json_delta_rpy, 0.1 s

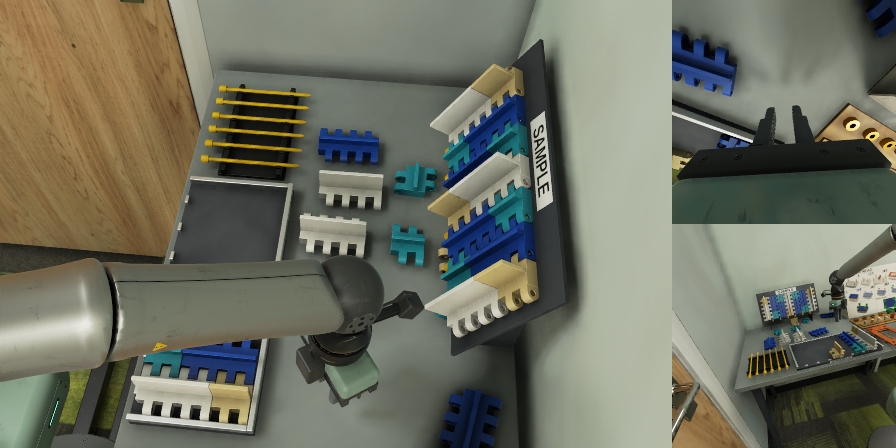R 537 155 881, -6 -7 -100, 58 -81 3, 22. Base. Camera 570 -123 1695, -5 53 -84, 99 10 0

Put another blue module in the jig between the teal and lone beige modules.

{"arm": {"position": {"x": 24.0, "y": -5.0, "z": -1.3}, "rotation": {"roll": -0.5, "pitch": 0.6, "yaw": 5.6}}}
